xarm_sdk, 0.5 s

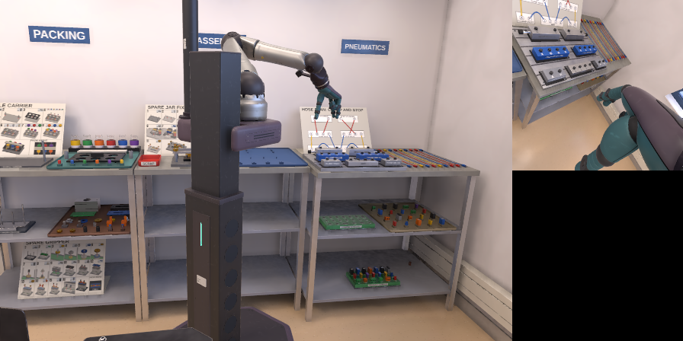R 460 -89 294, 0 0 -100, 98 -21 0, 96, tips 15 -12 123, 24 106 124, 6 106 126, -10 40 66, -22 39 59. Base. Camera -969 -890 472, 75 61 -25, 64 -77 3
arm.set_servo_cartesian([459.9, -89.0, 293.6, -179.7, -0.2, 78.0])
arm.set_gripper_position(850)
arm.move_thumb(14.6, -12.3, 122.8)
arm.move_index(23.9, 105.8, 124.2)
arm.move_middle(6.2, 105.8, 125.7)
arm.move_ring(-10.0, 40.3, 65.9)
arm.move_little(-21.5, 39.0, 59.2)
base.move(0.0, 0.0, 0.0)

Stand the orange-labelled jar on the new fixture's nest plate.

arm.set_servo_cartesian([459.5, -89.0, 293.8, -179.7, -0.2, 78.0])
arm.move_thumb(14.7, -12.4, 122.7)
arm.move_index(23.1, 105.5, 124.4)
arm.move_middle(6.2, 106.0, 125.7)
arm.move_ring(-9.8, 40.1, 65.4)
arm.move_little(-20.6, 39.1, 58.9)
base.move(-29.2, -1.8, -7.4)
